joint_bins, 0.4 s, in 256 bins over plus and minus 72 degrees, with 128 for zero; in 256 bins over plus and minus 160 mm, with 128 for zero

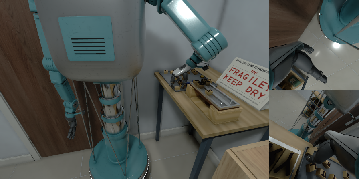R joints -44 34 27 106 81 -85 -114, 106 -393 835, 0 0 -100, -7 100 0, 27, tips 15 18 124, 15 76 126, 6 43 75. L joints -9 4 -9 23 -6 -31 28, -74 279 542, -82 -3 -57, -54 -29 79, 96, tips 15 12 123, 21 -106 124, 4 -106 125. Torso joints 418. Base. Camera -648 -204 1268, 85 8 -52, 8 -100 -3

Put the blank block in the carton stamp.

129 128 126 126 127 129 127 70 128 128 128 128 128 128 128 128 128 128 128 128 128 128 128 128 255 128 128 128 128 128 128 128 128 128 128 128 128 128
